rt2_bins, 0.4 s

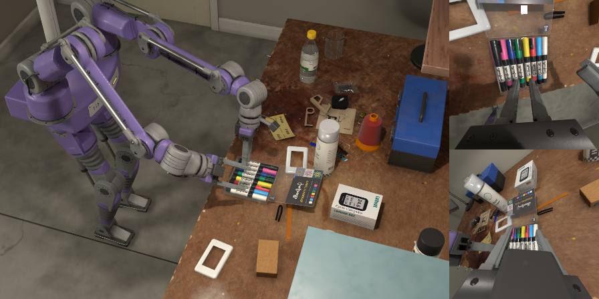R 701 -295 117, 69 42 -59, -2 -80 -60, 50. L 675 -190 73, 0 -26 -97, -1 -97 26, 19. Camera 1043 -1345 1456, -24 63 -74, 95 32 -3

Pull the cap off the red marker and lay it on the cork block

0 122 124 129 138 125 126 137 125 120 123 136 118 130 193
